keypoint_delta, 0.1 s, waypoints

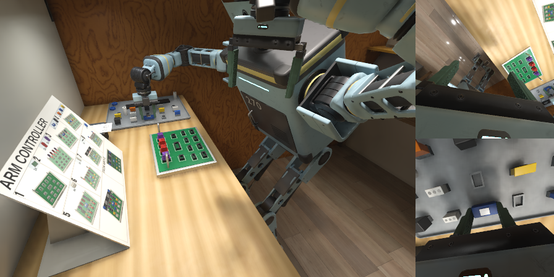R -304 466 937, 0 100 1, 95 -1 32, 51. L 105 133 405, 0 100 0, -85 0 53, 110. Base. Camera 1293, 0 54 84, 100 0 0

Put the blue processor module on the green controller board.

R499481500512501502493501496 L500500501 B500500500
